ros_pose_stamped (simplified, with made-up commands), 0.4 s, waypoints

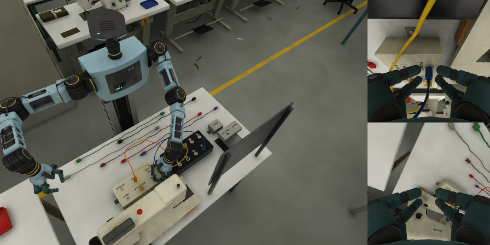R 390 -521 297, 21 15 -97, -57 82 0, 20, tips 19 -19 109, 19 18 108, -19 21 131, -19 -21 131. L 552 -110 87, 0 -52 -86, 100 0 0, 24, tips 19 20 109, 19 -20 109, -19 -21 131, -19 21 131. Base. Camera 959 -329 1306, -41 38 -83, 61 79 6
right_pose: {position: {x: 0.3896, y: -0.5214, z: 0.2969}, orientation: {x: -0.297, y: 0.946, z: 0.040, w: 0.125}}
right_gripper: {position: 0.0200}
right_thumb: {thumb_x: 0.0186, thumb_y: -0.0187, thumb_z: 0.1088}
right_index: {index_x: 0.0186, index_y: 0.0175, index_z: 0.1077}
right_middle: {middle_x: -0.0186, middle_y: 0.0209, middle_z: 0.1311}
right_ring: {ring_x: -0.0186, ring_y: -0.0213, ring_z: 0.1311}
left_pose: {position: {x: 0.5522, y: -0.1095, z: 0.0873}, orientation: {x: 0.682, y: 0.680, z: -0.189, w: 0.191}}
left_gripper: {position: 0.0237}
left_thumb: {thumb_x: 0.0186, thumb_y: 0.0198, thumb_z: 0.1091}
left_index: {index_x: 0.0186, index_y: -0.0201, index_z: 0.1093}
left_middle: {middle_x: -0.0186, middle_y: -0.0212, middle_z: 0.1309}
left_ring: {ring_x: -0.0186, ring_y: 0.0209, ring_z: 0.1313}
base: {forward: 0.0000, left: 0.0000, turn_left: 0.000}

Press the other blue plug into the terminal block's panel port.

right_pose: {position: {x: 0.3898, y: -0.5217, z: 0.2966}, orientation: {x: -0.297, y: 0.946, z: 0.039, w: 0.125}}
right_gripper: {position: 0.0207}
right_thumb: {thumb_x: 0.0186, thumb_y: -0.0188, thumb_z: 0.1088}
right_index: {index_x: 0.0186, index_y: 0.0175, index_z: 0.1085}
right_middle: {middle_x: -0.0186, middle_y: 0.0209, middle_z: 0.1312}
right_ring: {ring_x: -0.0186, ring_y: -0.0214, ring_z: 0.1310}
left_pose: {position: {x: 0.5532, y: -0.1095, z: 0.0957}, orientation: {x: 0.680, y: 0.679, z: -0.196, w: 0.195}}
left_gripper: {position: 0.0234}
left_thumb: {thumb_x: 0.0186, thumb_y: 0.0199, thumb_z: 0.1092}
left_index: {index_x: 0.0186, index_y: -0.0197, index_z: 0.1093}
left_middle: {middle_x: -0.0186, middle_y: -0.0211, middle_z: 0.1310}
left_ring: {ring_x: -0.0186, ring_y: 0.0210, ring_z: 0.1315}
base: {forward: -0.0001, left: 0.0001, turn_left: 0.000}
